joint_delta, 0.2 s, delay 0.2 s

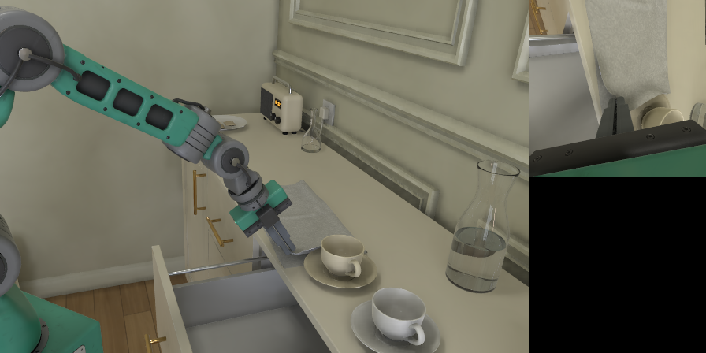R joints 30 -1 29 101 7 19 -81, 518 -308 896, 40 -37 -84, 62 -57 54, 2. Torso joints 455. Camera -287 -602 1418, 84 37 -39, 42 -91 4

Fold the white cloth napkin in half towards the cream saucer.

R475484515526546454562503
